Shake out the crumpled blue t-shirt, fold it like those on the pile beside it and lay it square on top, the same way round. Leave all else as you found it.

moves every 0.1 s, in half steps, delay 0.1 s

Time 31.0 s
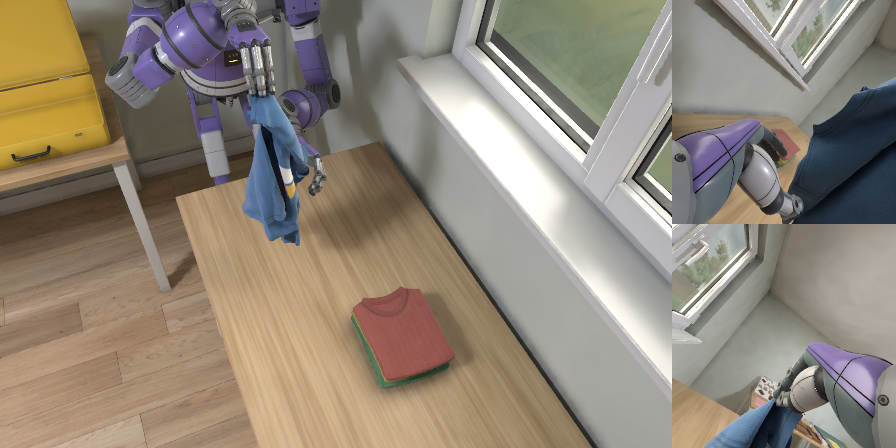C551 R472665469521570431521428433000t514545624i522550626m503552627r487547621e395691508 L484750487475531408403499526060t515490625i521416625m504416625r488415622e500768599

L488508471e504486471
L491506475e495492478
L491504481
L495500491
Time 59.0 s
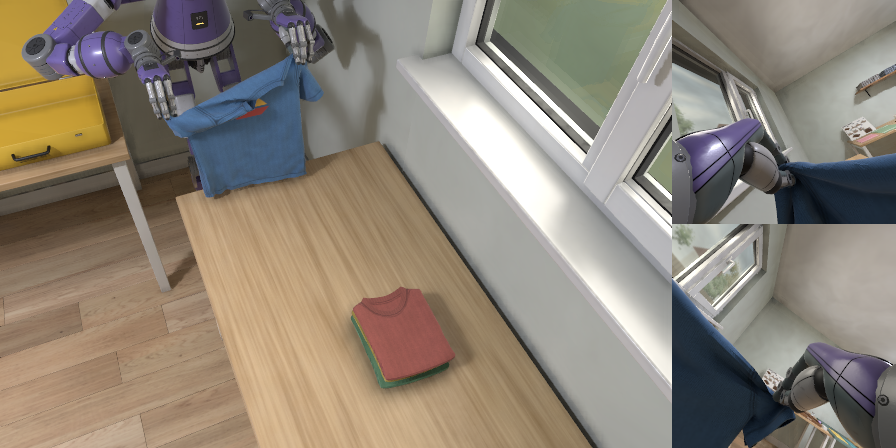C551 R407723519529566431526425439000t513548623i522547624m503554628r487547621e313726578 L484705551525565428462575554000t517461625i521448626m507450625r488453622e494750638

R506526487 L506528485504500501500
R509526481502500502500 L509526479504500501500
R511528474504500501500 L512528472504500501500
R512526472504500501500 L516526468504502501500
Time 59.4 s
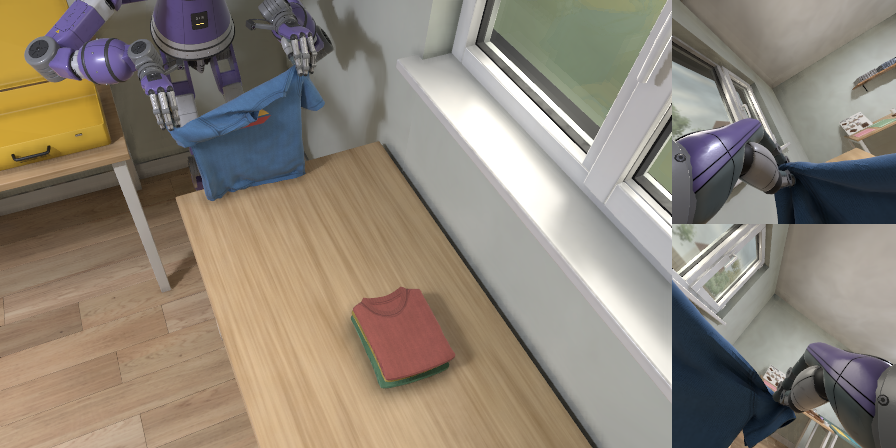C551 R409729516528568433527427437000t513548623i522547624m503554628r487547621e314727578 L486711548525567430462573557000t517461625i521448626m507450625r488453622e493751640

R514526468504500501500 L517526463504502501500
R515526466504500501500 L517526461504500501500e501494494
R515528466504500501500 L517526459504500501500
R516526468504500501500 L517526461504500499500
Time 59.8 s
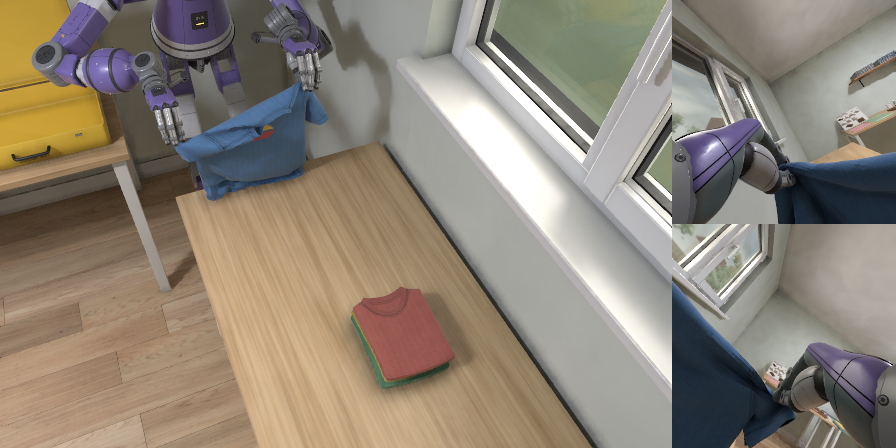C551 R412735509528571435528429435000t513548623i522547624m503554628r487547621e319730576 L489718539523570433461570560000t517461625i521448626m507450625r488453622e493751639

R514526470504500501500 L515526464504500499500
R514526470504500501500 L515528464504502501500
R512526470502500502500 L513528466504502501500
R512528470504500501500e519502491 L514528468504500501500
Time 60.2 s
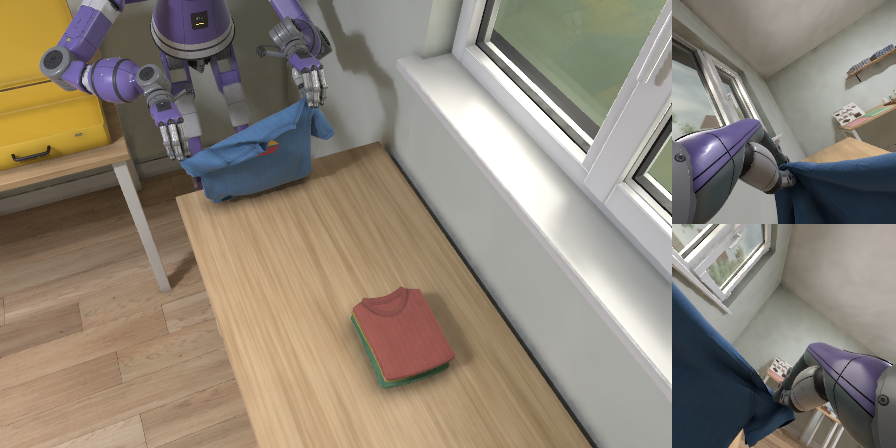C551 R415741502527573438529432432000t513548623i522547624m503554628r487547621e324732574 L493724531523573435461568563000t517461625i521448626m507450625r488453622e492750637

R510528472505500503500 L514528470504500501500
R510528472505500503500 L514530470504500501500
R512528472504500501500 L514530468504500501500
R512528470504500501500 L514528468504502501500
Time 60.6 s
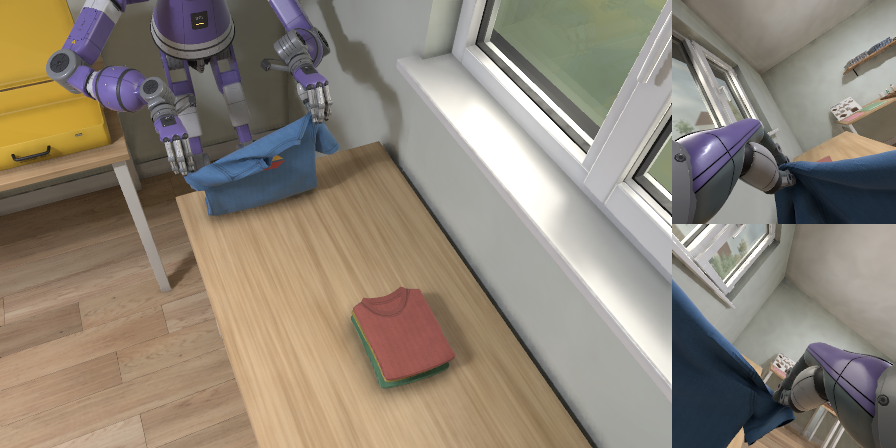C551 R417748496525576440530435430000t513548623i522547624m503554628r487547621e328733573 L496730524522575438461565565000t517461625i521448626m507450625r488453622e490749634

R512528470504500501500 L514528468504502501500
R512528472504500501500 L516532468504500501500
R512528472504500501500 L516532468504500501500
R512528472504500501500 L514530468504500501500
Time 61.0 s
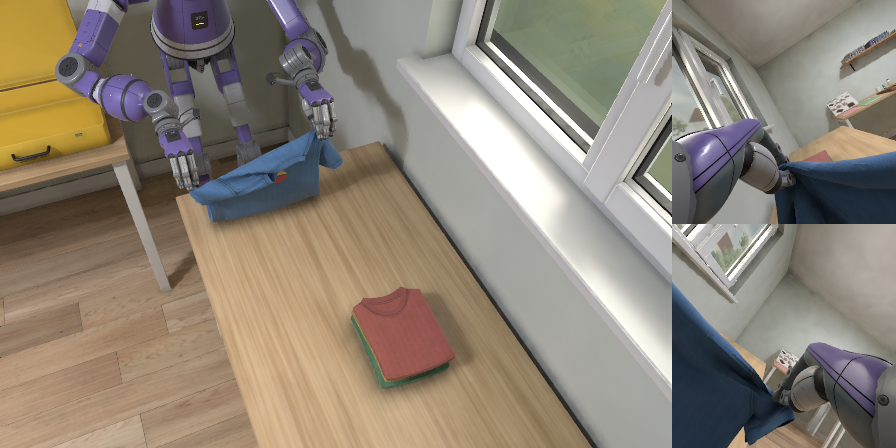C551 R420754489524578443531438428000t513548623i522547624m503554628r487547621e334735571 L499737517520578441460562568000t517461625i521448626m507450625r488453622e489748631

R514530472504500501500 L514532468504500501500
R514532470504500501500 L513532466504502501500
R512530470505500503500 L515530466504502501500
R512530470e533494489 L516530468504500501500
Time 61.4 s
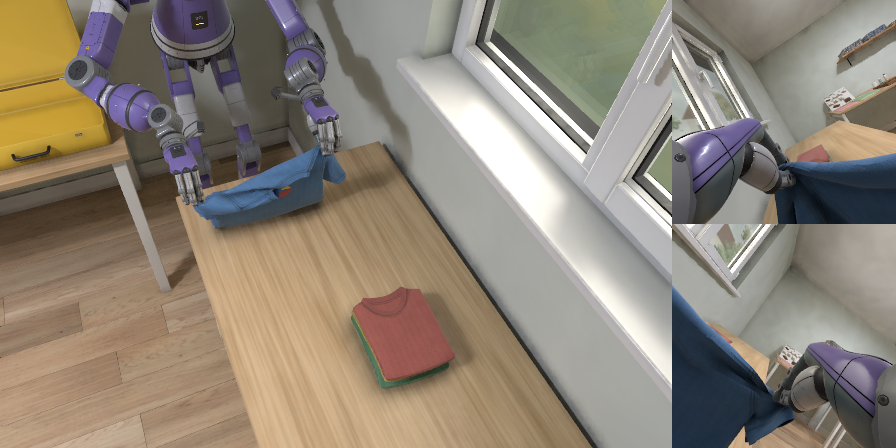C551 R423761483523581446532441426000t513548623i522547624m503554628r487547621e340736570 L502744510519580443460559570000t517461625i521448626m507450625r488453622e487746626

R514528470504500501500e533494489 L514530468504500501500
R512528472e535498491 L514530468504500501500
R508516485502500502500e522500497 L507518481
Re508500499
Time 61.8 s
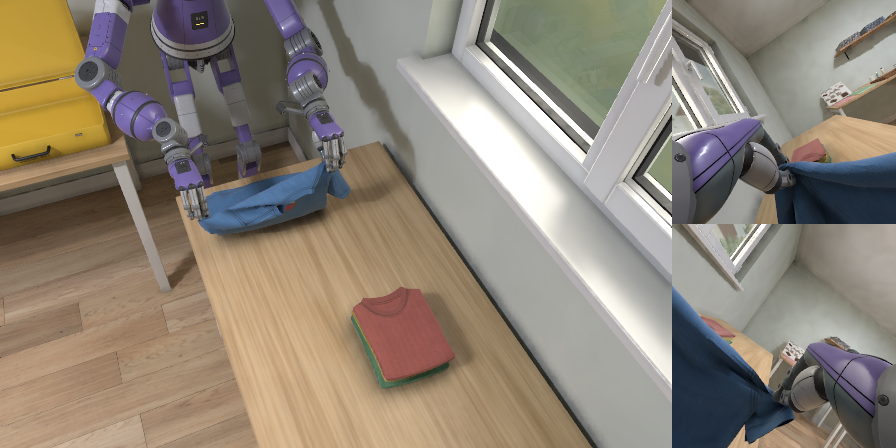C551 R426767477522582448533443424000t513548623i522547624m503554628r487547621e348735567 L505751503518582446460556572000t517461625i521448626m507450625r488453622e485742621

hold
R498500500
hold
hold
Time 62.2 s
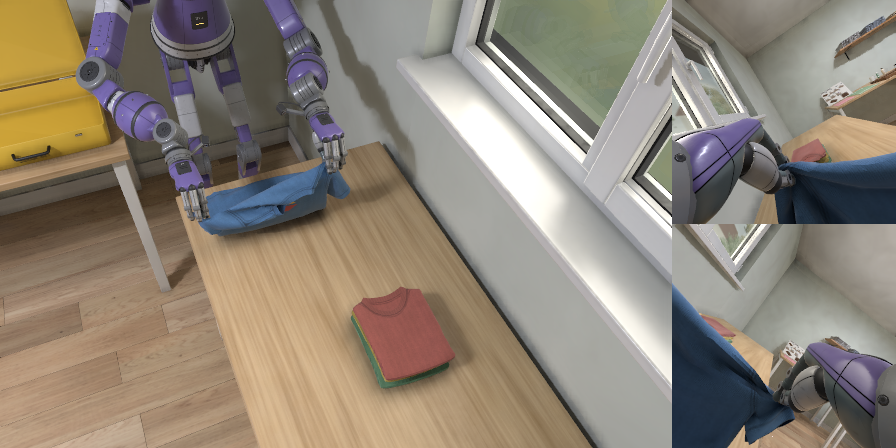C551 R426767477522583448533444424000t513548623i522547624m503554628r487547621e349735567 L505751503518582446460557572000t517461625i521448626m507450625r488453622e484741620

R500500500
L500500500
hold
B501500500
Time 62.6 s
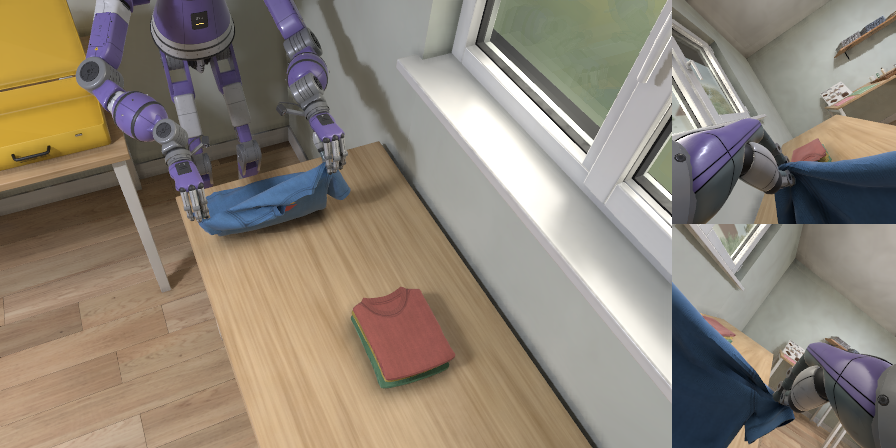C551 R426767477522583448533444424000t513548623i522547624m503554628r487547621e349735567 L505751503518582446460557572000t517461625i521448626m507450625r488453622e484741620

R498500502 L498500502
R499500504 L499500504 B502500500
R497500506 L499500508 B504500500
R497500508 L497500508 B505500500
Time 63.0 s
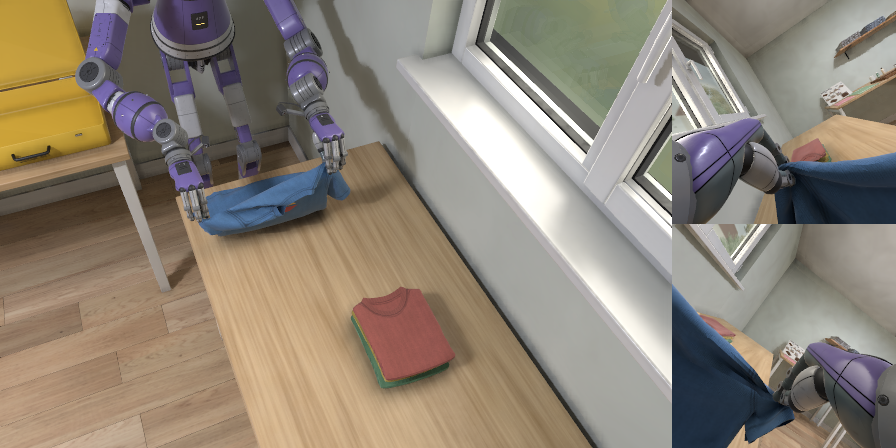C551 R426767477522582448533443424000t513548623i522547624m503554628r487547621e348735567 L505751503518582446460557572000t517461625i521448626m507450625r488453622e485742620

R495502511 L495502509 B506500500
R494500513 L494500513e510504513 B507500500
R494500515 L494500515e510504515 B508500500
R492500517 L494500517e506510513 B509500500
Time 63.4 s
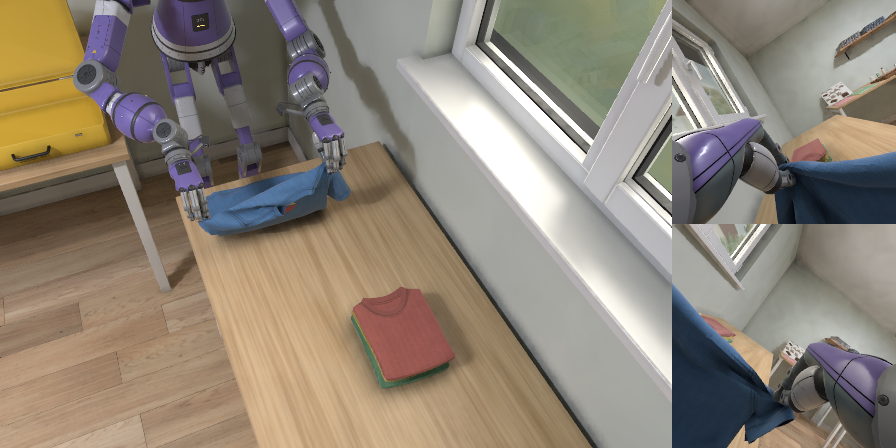C551 R426767477522582448533443424000t513548623i522547624m503554628r487547621e347736565 L505751503518582446460557572000t517461625i521448626m507450625r488453622e487743620

R492502517 L492500517 B510500500
R493500519 L491500519 B511500500
R491500521 L491500521 B512500500
R489500524 L491500523 B513500500
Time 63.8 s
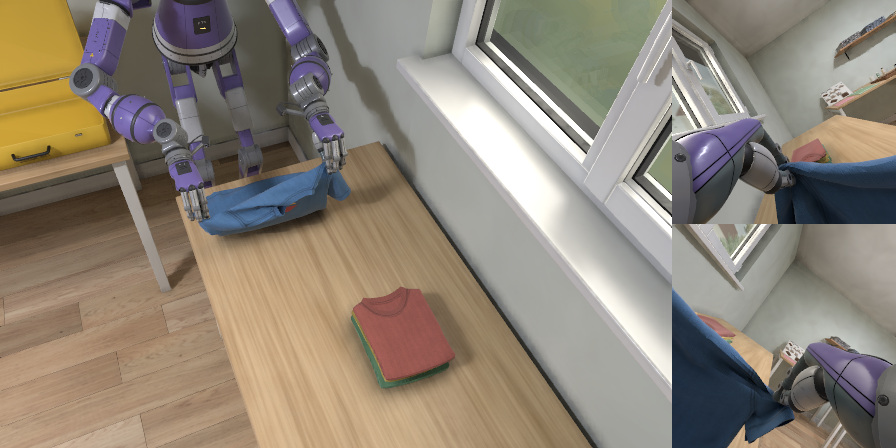C551 R426767477522582448533443424000t513548623i522547624m503554628r487547621e345737563 L505751503518582446460557572000t517461625i521448626m507450625r488453622e489746619

R491502523 L491502523 B513500500
R489500524 L489500526 B514500500
R488500528 L488500528 B515500500
R488500528e475498507 L487500526 B515500500
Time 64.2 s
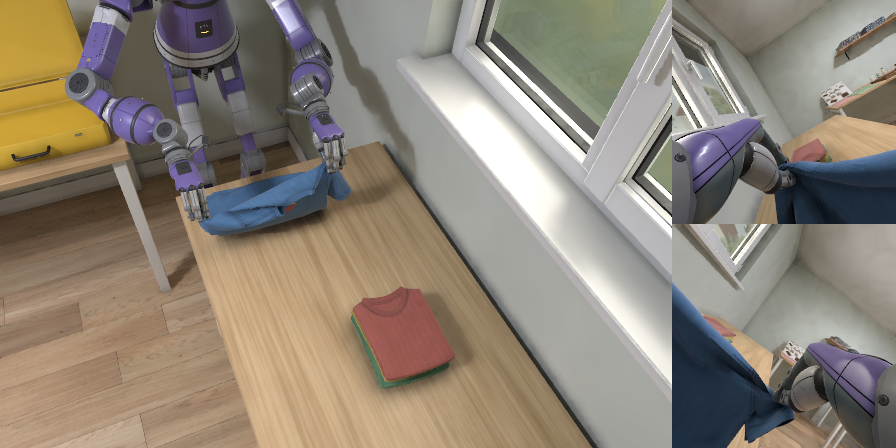C551 R426767477522582448533443424000t513548623i522547624m503554628r487547621e343738560 L505751503518582445460557572000t517461625i521448626m507450625r488453622e493749618

R488502528 L490502528 B516500500
R486500530 L488500530 B516500500
R488500530 L488500530 B516500500
R488500530 L486500530 B516500500
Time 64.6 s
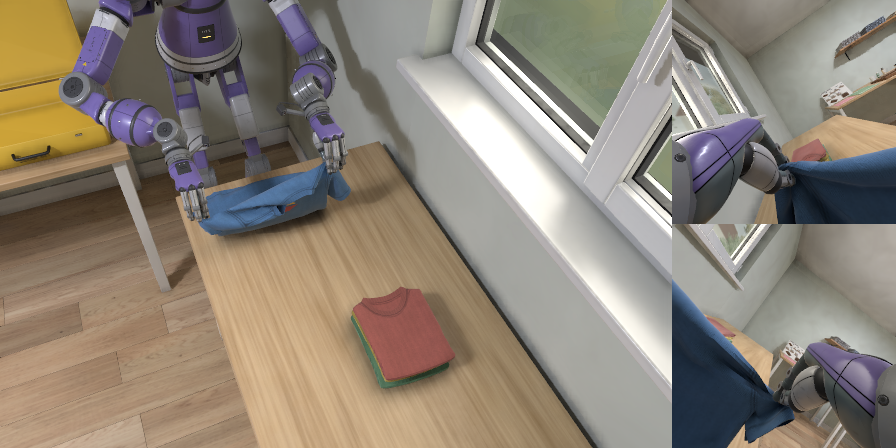C551 R426767477522582448533443424000t513548623i522547624m503554628r487547621e340738555 L505751503518582446460557572000t517461625i521448626m507450625r488453622e496752617

R488500532 L486500530 B517500500
R486502530 L488502530502500500500 B517500500
R486500530 L488500530e509506523 B517500500
R488500530 L486500530 B517500500
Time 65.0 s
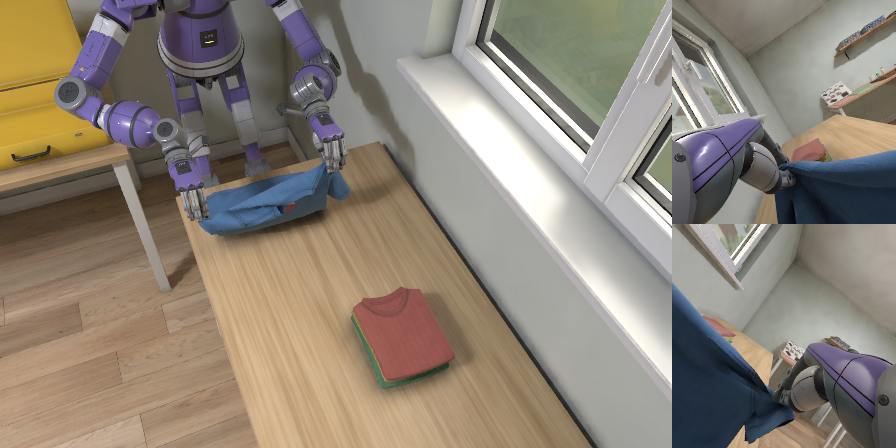C551 R425767477522582448533443424000t513548623i522547624m503554628r487547621e338739551 L505751503518582446460556572000t517461625i521448626m507450625r488453622e499755615

R488500530 L486500530 B517500500
R488502530 L488500530 B516500500
R486500528e479494509 L488500530 B516500500
R488500530e481492507 L488500530 B516500500
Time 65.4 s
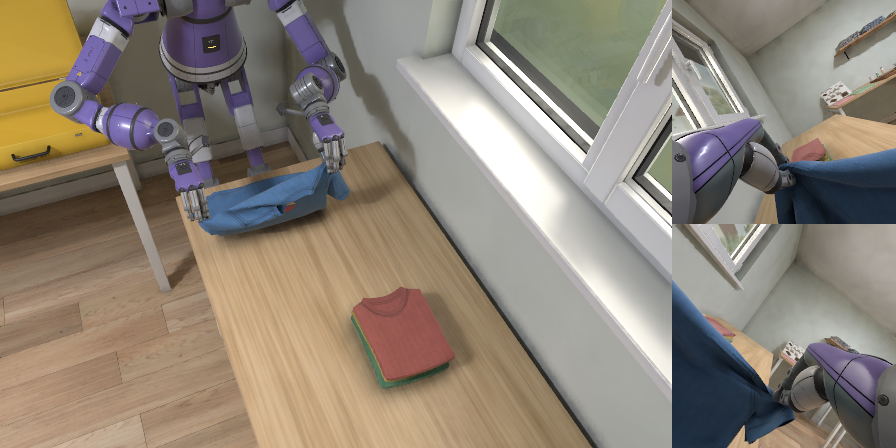C551 R426767477522582448533443424000t513548623i522547624m503554628r487547621e336739547 L505751503518582446460556572000t517461625i521448626m507450625r488453622e503757614

R488500528 L487500526 B515500500
R489500526 L489502524 B514500500
R487500526 L488500528 B514500500
R489500524 L489498526 B514500500
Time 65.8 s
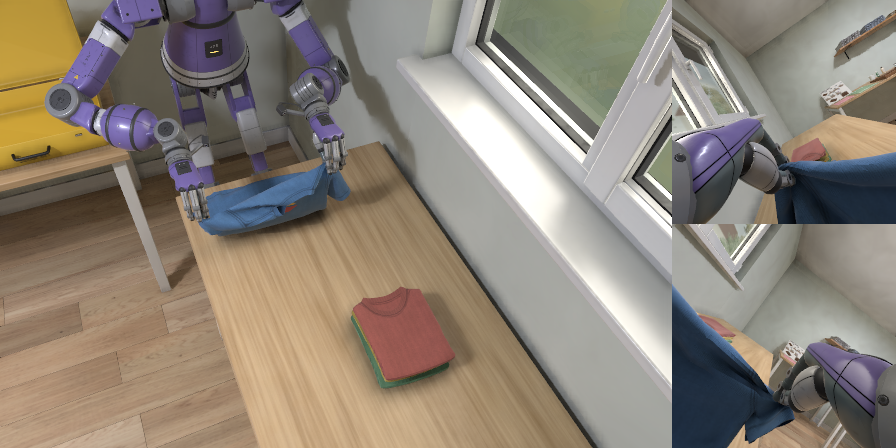C551 R425767477522582448533443424000t513548623i522547624m503554628r487547621e334738543 L505751503518582446460556572000t517461625i521448626m507450625r488453622e506759612

R493500521 L491500521 B513500500
R491500521 L493500521 B512500500
R491500519 L493500519 B511500500
R493498519 L491500519 B510500500
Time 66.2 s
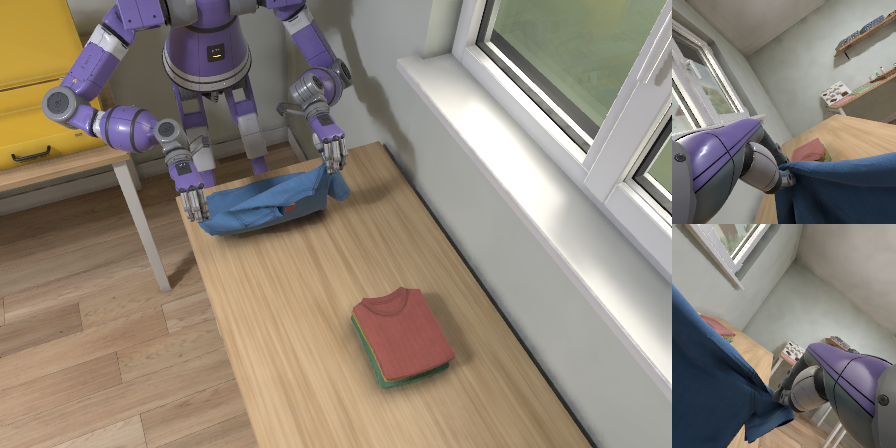C551 R426767476522583448533444424000t513548623i522547624m503554628r487547621e334738540 L505751503518582446460556572000t517461625i521448626m507450625r488453622e508760610

R494502515 L494500515 B509500500
R494500515 L494500515 B508500500
R494500513 L494500513 B507500499
R494500513 L493500511 B506500499
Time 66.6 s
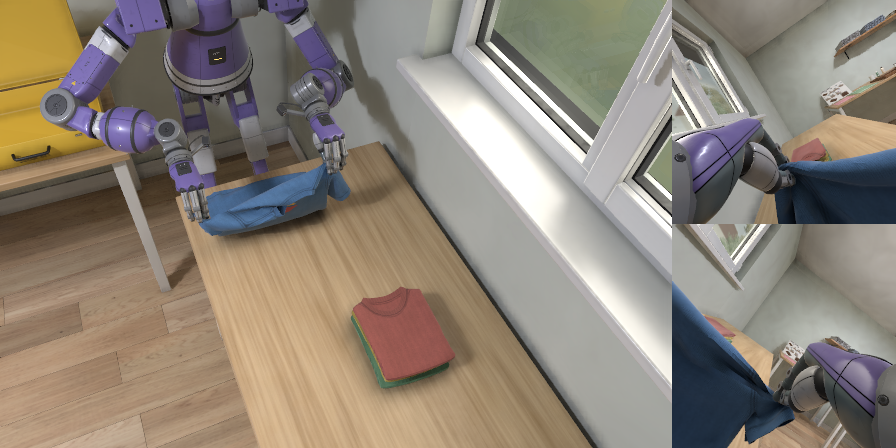C551 R426767476522583448533444424000t513548623i522547624m503554628r487547621e333738538 L505751503518582446460556572000t517461625i521448626m507450625r488453622e509761609

R497500508 L497500508 B504500500
R499500506 L499500506 B503500501
R499500504 L499500506e507496505 B503500500
R498500502
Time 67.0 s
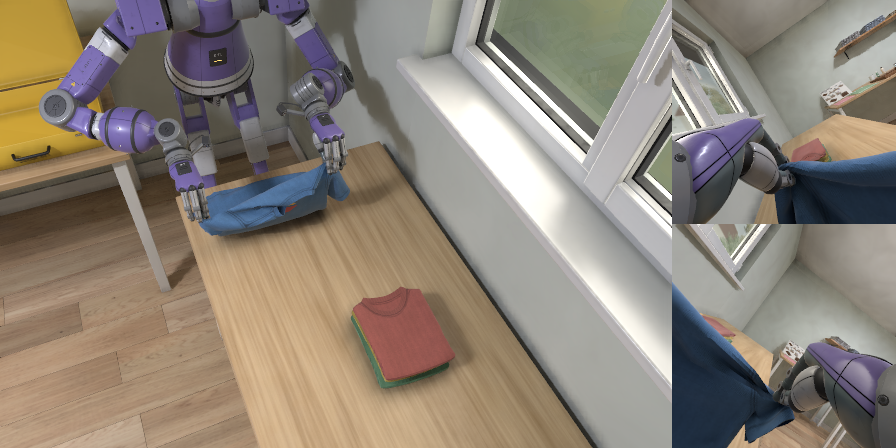C551 R426767476522583448533444424000t513548623i522547624m503554628r487547621e333737537 L505751503518582446460556572000t517461625i521448626m507450625r488453622e510762609

hold
hold
hold
hold
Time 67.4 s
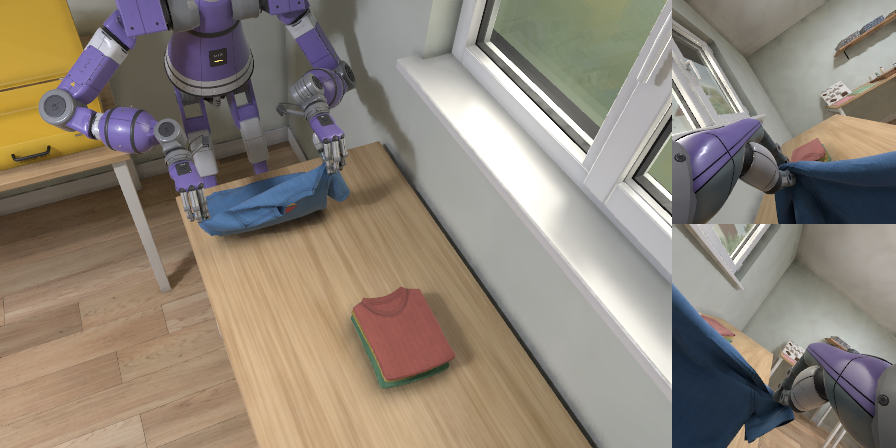C551 R425767476522583448533444424000t513548623i522547624m503554628r487547621e333737537 L505751503518582446460556572000t517461625i521448626m507450625r488453622e511761609

hold
hold
hold
hold
